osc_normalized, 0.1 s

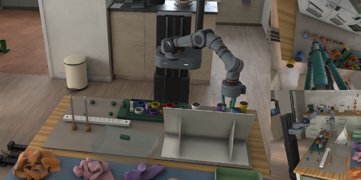R 568 358 106, 0 1 -100, 87 -49 -1, 24. Base. Camera 2207 186 1141, -86 -17 -48, -19 98 -2

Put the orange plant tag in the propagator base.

[0.009, -0.002, -0.007, 0.000, 0.000, 0.000, 0.63, 0.000, 0.000, 0.000]
